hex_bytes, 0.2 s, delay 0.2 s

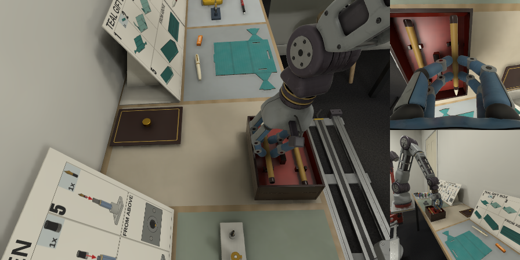R 127 487 330, -17 98 0, -98 -17 4, 8, tips 19 -11 147, 18 12 147, -18 13 147, -18 -11 146. Base. Camera 566, -6 78 62, 100 8 0

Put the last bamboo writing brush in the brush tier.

8007F583A800800800FFF800800800800800800800800800800800800800800800
